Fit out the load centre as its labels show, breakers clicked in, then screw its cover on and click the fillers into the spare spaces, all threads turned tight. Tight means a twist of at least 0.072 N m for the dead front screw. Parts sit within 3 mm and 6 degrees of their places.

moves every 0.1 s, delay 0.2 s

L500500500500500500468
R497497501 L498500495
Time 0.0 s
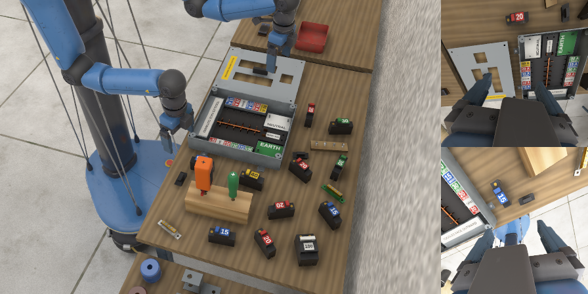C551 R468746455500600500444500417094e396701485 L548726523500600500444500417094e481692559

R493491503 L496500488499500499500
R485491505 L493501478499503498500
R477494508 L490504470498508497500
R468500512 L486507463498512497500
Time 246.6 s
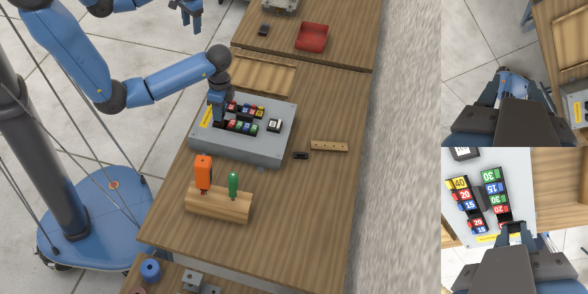C551 R501748484499600500470500405027e429698456 L472740591500600500563500422060e399693561

R501507502
hold
hold
hold
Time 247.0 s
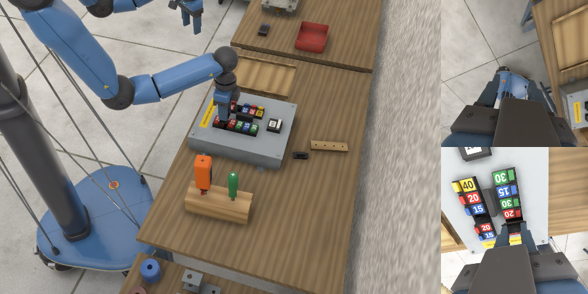C551 R504752487500600500470500405027e430698457 L472740591500600500563500422060e399693561

hold
hold
R500502500500499500500
R500504500
R500506500
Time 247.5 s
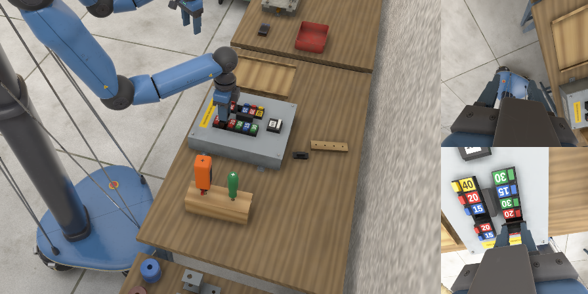C551 R504752487500600500470500405027e430698457 L472740591500600500563500422060e399693561

R500508500
R500509500
R500509500
R500508500
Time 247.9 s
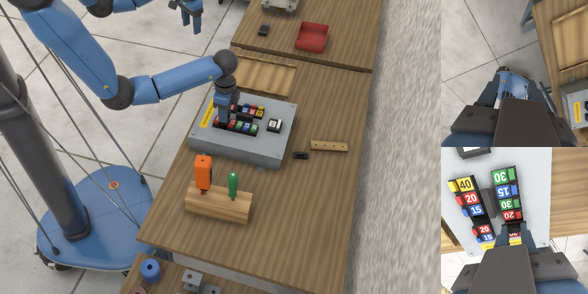C551 R504755487500600500471500404027e430698457 L472740591500600500563500422060e399693561

R499507500
R499505500
R500507500500500500500
R500508500
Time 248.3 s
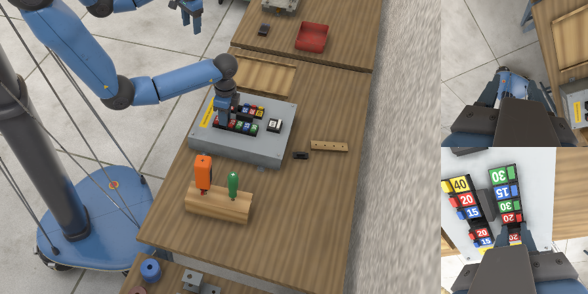C551 R504758487500600500470500404027e430698457 L472740591500600500563500422060e399693561

hold
R501501500
hold
hold
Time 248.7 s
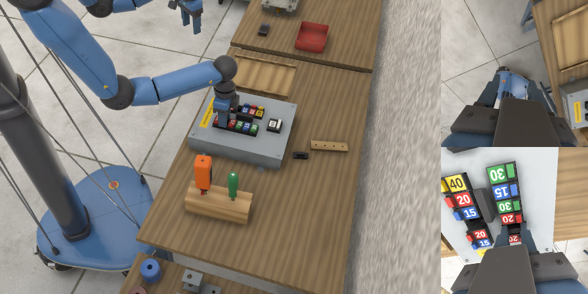C551 R503760487499600500471500404027e430698457 L472740591500600500563500422060e399693561

R501501500500500499510
R501501500500500500508
hold
hold
